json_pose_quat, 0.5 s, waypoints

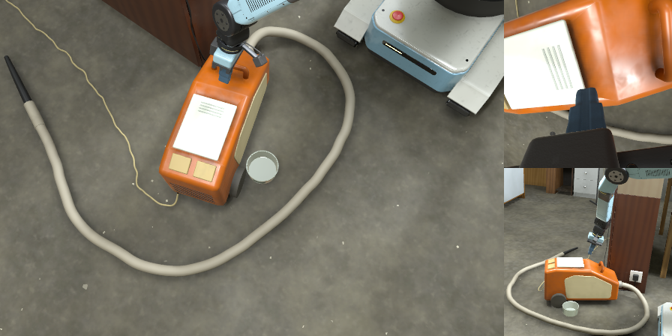R 802 -347 359, 29 -2 -96, -93 -24 -27, 0. Camera 1214 99 1502, -21 -20 -96, -60 80 -3
{"arm": {"position": [0.802, -0.347, 0.359], "rotation": [0.081, -0.780, 0.609, -0.120], "gripper": 0.000}}

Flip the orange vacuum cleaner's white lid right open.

{"arm": {"position": [0.813, -0.369, 0.325], "rotation": [0.044, -0.796, 0.585, -0.147]}}
